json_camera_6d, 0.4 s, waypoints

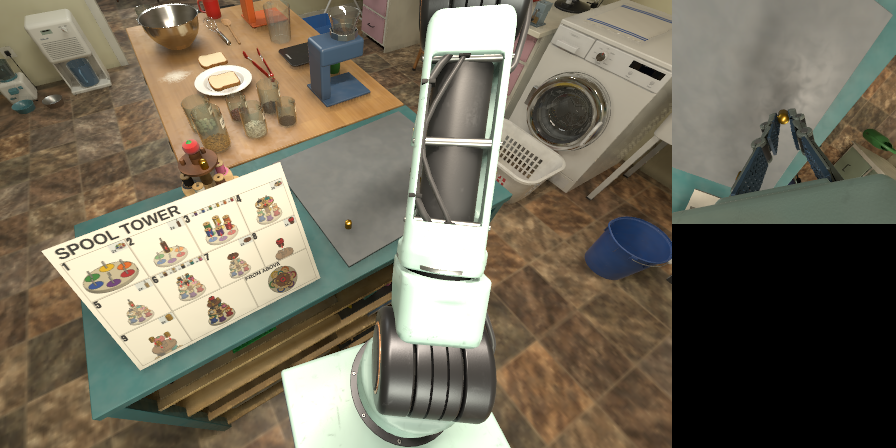R 229 -126 840, 0 58 81, 97 20 -15, 18. Base. Head -18 54. Camera 697, 0 -58 -81
{"arm": {"position": [0.229, -0.126, 0.840], "rotation": [0.251, -0.789, 0.561, 0.968, 0.203, -0.148], "gripper": 0.018}, "base": [0.000, 0.000, 0.000], "head": [-0.306, 0.949]}

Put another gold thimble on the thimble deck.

{"arm": {"position": [0.217, -0.167, 0.783], "rotation": [0.277, -0.783, 0.556, 0.961, 0.225, -0.162], "gripper": 0.015}, "base": [0.000, 0.000, 0.000], "head": [-0.306, 0.948]}
